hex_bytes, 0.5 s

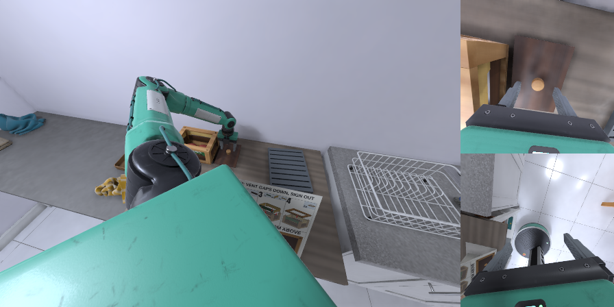R 494 459 -161, 0 100 0, 21 0 -98, 110. L -14 685 659, 0 100 0, 97 0 -23, 68. Base. Head 58 48. Camera 751, 0 75 67, 100 0 0

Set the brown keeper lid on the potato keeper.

8008008008008008000007E781691A7FA7DF8007CF800800800800800
